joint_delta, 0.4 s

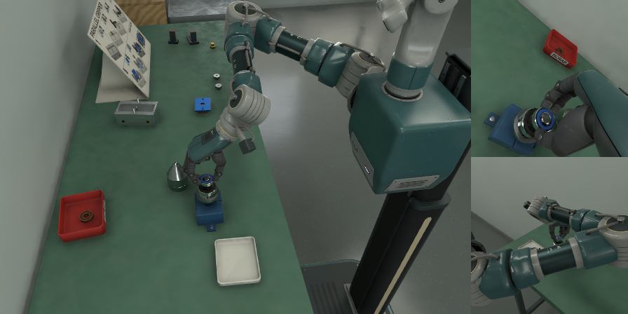R joints 104 40 -99 129 61 -83 92, 466 -38 139, 0 0 -100, 100 0 0, 27, tips 15 25 124, 23 67 125, 6 66 125, -10 43 56, -22 42 51. Torso joints 656. Base. Camera 474 609 821, -9 -72 -69, -99 13 -1

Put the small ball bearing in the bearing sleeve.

R508499486501498509506485t502527491i498485495m500488495r500499501l500500500 T499 B500500500
